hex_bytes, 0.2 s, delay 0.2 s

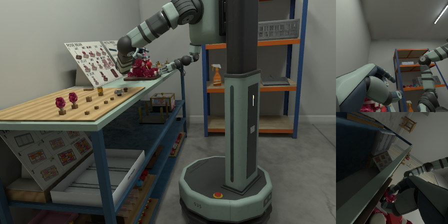R -69 215 1659, -92 31 23, -24 0 -97, 10, tips 13 23 104, 13 55 105, 5 37 62, -8 34 56. L -130 78 1560, 86 21 46, 12 80 -59, 13, tips 12 -21 104, 13 -58 105, 5 -36 62, -8 -34 55. Base. Camera 1026, -2 28 96, 100 7 0

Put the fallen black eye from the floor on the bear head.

7FD7FE829800800800DE9800800800800800800800800800800800800800800800800800800D60800800800800800800800800800800800800800800800
